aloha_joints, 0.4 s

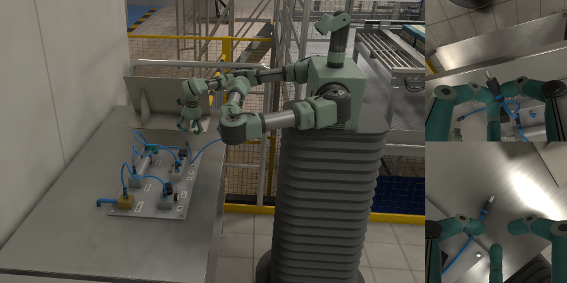R joints 76 14 -73 69 109 -132 -101, 608 -129 79, 7 -23 -97, -94 -33 1, 33, tips 0 -24 132, 21 12 133, -21 12 133. L joints 81 21 -79 119 125 -128 66, 421 50 128, 12 2 -99, -26 96 -1, 7, tips 0 14 132, 4 -9 131, -8 -9 131. Torso joints 442. Base. Camera 345 1576 912, 9 -88 -46, -100 -10 0
[1.411, 0.370, -1.383, 2.075, 2.179, -2.238, 1.156, 0.05, 0.000, 0.014, 0.132, 0.004, -0.009, 0.131, -0.008, -0.009, 0.131, 1.324, 0.243, -1.277, 1.209, 1.904, -2.310, -1.764, 0.23, 0.000, -0.024, 0.132, 0.021, 0.012, 0.133, -0.021, 0.012, 0.133, 0.442, 0.000, 0.000, 0.000]

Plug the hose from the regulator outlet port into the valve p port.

[1.411, 0.370, -1.383, 2.076, 2.179, -2.237, 1.157, 0.03, 0.000, -0.004, 0.119, -0.012, 0.007, 0.112, 0.010, 0.006, 0.113, 1.256, 0.189, -1.231, 1.065, 1.710, -2.197, -1.915, 0.23, 0.000, -0.024, 0.133, 0.021, 0.013, 0.133, -0.021, 0.012, 0.133, 0.442, 0.000, 0.000, 0.000]
